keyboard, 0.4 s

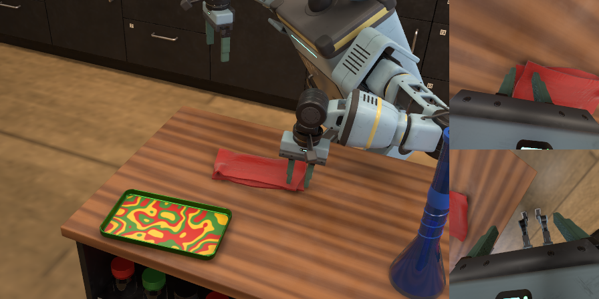R -13 686 1473, 0 100 0, -35 0 94, 110. L 190 868 1112, -7 100 1, -97 -7 24, 33. Camera 891, 1 57 82, 100 -1 0

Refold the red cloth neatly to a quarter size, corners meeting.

L> f10 x3
